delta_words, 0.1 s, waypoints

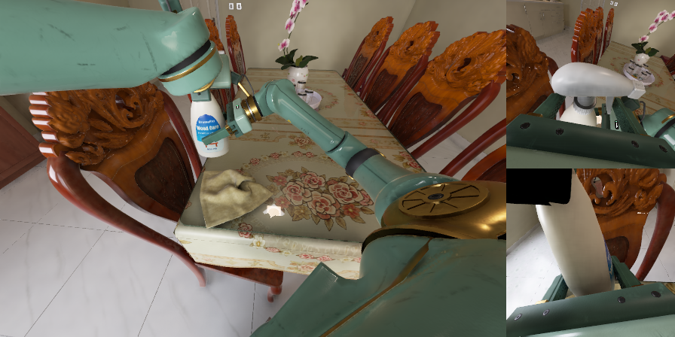R -125 255 408, -90 42 -13, -14 0 99, 70. L -111 129 417, -14 42 89, 99 0 16, 84. Camera 489, 0 70 72, 100 0 0

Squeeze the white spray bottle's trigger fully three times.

R right 1 up 1 tipaway 0 close 10 L right 0 tipaway 0
